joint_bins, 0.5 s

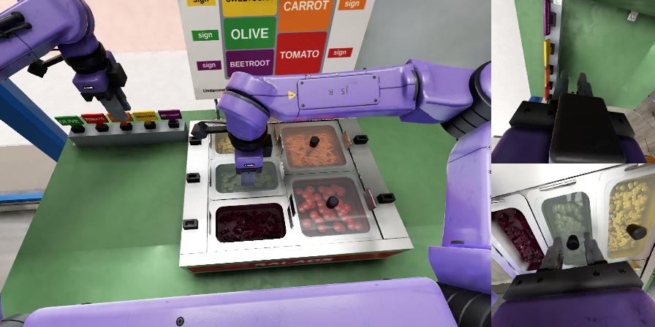R joints 104 29 84 117 70 103 -35, 378 -27 909, 0 0 -100, 100 -1 0, 41. L joints 109 53 82 95 -38 -119 -8, 527 258 972, 1 0 -100, -100 0 -1, 21. Torso joints 658. Base. Head -4 58. Camera 119 -5 1359, 53 -4 -85, -7 -100 0

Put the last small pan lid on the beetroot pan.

137 131 134 127 136 137 122 110 128 128 128 128 128 128 128 57 128 128 128 128 128 128
